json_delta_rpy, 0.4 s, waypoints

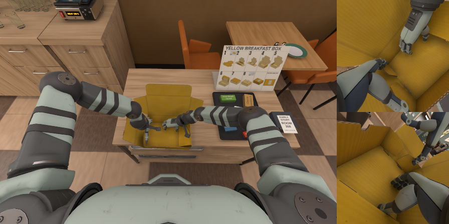R 455 -17 755, 1 1 -100, 18 98 1, 59, tips 14 4 105, 18 75 105, 3 75 105, -10 77 102. L 408 108 829, -36 -2 -93, -93 4 36, 81, tips 12 31 89, 18 -110 90, 3 -110 91, -11 -111 88. Base. Head 0 60. Camera 121 0 1552, 50 0 -87, 0 -100 0

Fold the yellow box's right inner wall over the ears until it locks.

{"right": {"position": {"x": -0.2, "y": -2.2, "z": -3.7}, "rotation": {"roll": -0.3, "pitch": 0.2, "yaw": 0.0}, "thumb": {"thumb_x": -1.3, "thumb_y": 0.4, "thumb_z": 0.0}, "index": {"index_x": 0.2, "index_y": -0.5, "index_z": 0.1}, "middle": {"middle_x": 0.0, "middle_y": 1.6, "middle_z": 0.6}, "ring": {"ring_x": 0.0, "ring_y": 0.5, "ring_z": 0.0}}, "left": {"position": {"x": -6.0, "y": 1.4, "z": -0.7}, "rotation": {"roll": 1.0, "pitch": 0.1, "yaw": -0.5}, "thumb": {"thumb_x": 0.0, "thumb_y": 0.2, "thumb_z": -0.2}, "index": {"index_x": -0.1, "index_y": 0.0, "index_z": 0.0}, "middle": {"middle_x": -0.6, "middle_y": -0.7, "middle_z": 0.7}, "ring": {"ring_x": 0.3, "ring_y": -0.1, "ring_z": -0.3}}, "base": {"forward": 0.0, "left": -0.1, "turn_left": 0.0}}
